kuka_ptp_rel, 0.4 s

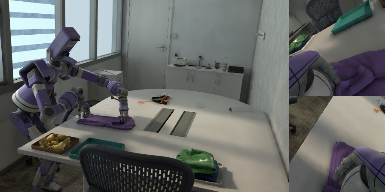R joints 69 30 -59 132 51 -89 2, 327 3 38, -4 -17 -98, 20 96 -17, 31, tips 15 24 124, 21 70 125, 4 70 126, -12 70 122. L joints 99 32 -76 72 94 -44 -33, 637 58 39, 7 -13 -99, -49 86 -15, 31, tips 15 -24 125, 21 -70 125, 4 -70 125, -13 -70 122. Torso joints 334. Base. Camera 1359 -1879 782, -27 93 -26, 95 29 6

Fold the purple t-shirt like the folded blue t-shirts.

R: PTP_REL {A1 2.59, A2 -1.03, A3 2.60, A4 2.61, A5 2.34, A6 -3.89, A7 4.56}
R: GRIP(31.1)
L: PTP_REL {A1 4.04, A2 4.22, A3 -2.07, A4 3.11, A5 0.94, A6 -5.93, A7 1.64}
